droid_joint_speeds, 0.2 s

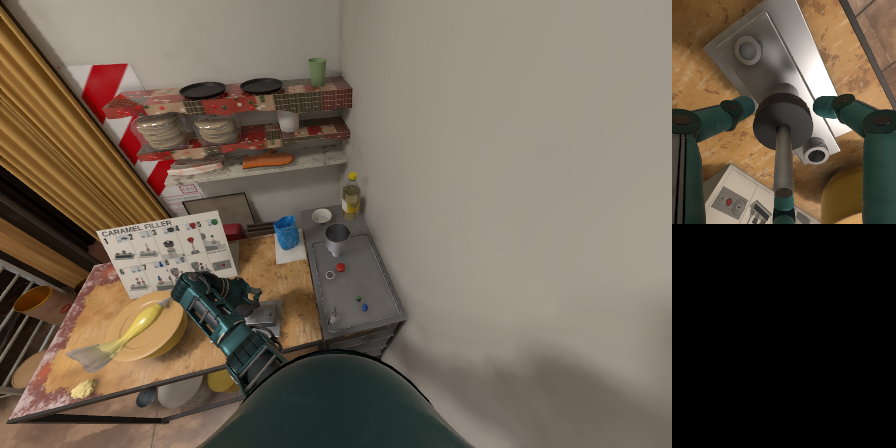R joints -52 32 64 -39 -106 -80, 409 318 966, 0 0 -100, -56 83 0, 61, tips 0 -39 152, 34 19 152, -34 19 152. Torso joints 840. Base. Head 0 48. Camera 109 1 1733, 67 0 -74, 0 -100 0

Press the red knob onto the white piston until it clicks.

[-0.03, -0.23, 0.60, -0.07, 0.33, -0.97, 0.58, 0.000, 0.000, 0.000, 0.000, 0.000, 0.000, 0.000, 0.000, 0.000, 0.000, 0.000, 0.000, 0.00, 0.00, 0.00]
